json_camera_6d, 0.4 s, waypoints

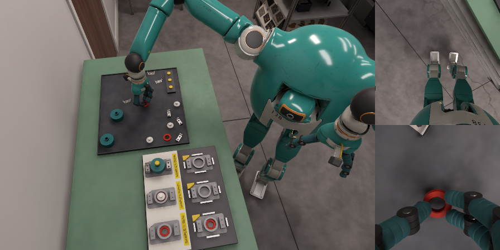R -194 -105 1096, 0 52 85, 49 -74 46, 13, tips 0 -15 144, 12 15 146, -12 16 146. L 353 88 665, 0 53 85, -87 -42 26, 126, tips 0 75 145, 12 -74 147, -12 -74 147. Base. Camera 916, 1 -53 -85
{"right": {"position": [-0.194, -0.105, 1.096], "rotation": [-0.869, -0.423, 0.257, 0.495, -0.739, 0.457], "gripper": 0.013, "thumb": [0.000, -0.015, 0.144], "index": [0.012, 0.015, 0.146], "middle": [-0.012, 0.016, 0.146]}, "left": {"position": [0.353, 0.088, 0.665], "rotation": [-0.488, 0.738, -0.467, -0.873, -0.415, 0.257], "gripper": 0.126, "thumb": [0.000, 0.075, 0.145], "index": [0.012, -0.074, 0.147], "middle": [-0.012, -0.074, 0.147]}, "base": [0.000, 0.000, 0.000]}

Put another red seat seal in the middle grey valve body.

{"right": {"position": [-0.122, -0.023, 1.008], "rotation": [-0.925, -0.327, 0.194, 0.380, -0.785, 0.488], "gripper": 0.013, "thumb": [0.000, -0.014, 0.144], "index": [0.012, 0.015, 0.146], "middle": [-0.012, 0.016, 0.146]}, "left": {"position": [0.353, 0.088, 0.665], "rotation": [-0.488, 0.738, -0.467, -0.873, -0.415, 0.257], "gripper": 0.126, "thumb": [0.000, 0.075, 0.145], "index": [0.012, -0.074, 0.147], "middle": [-0.012, -0.074, 0.147]}, "base": [0.000, 0.000, 0.000]}
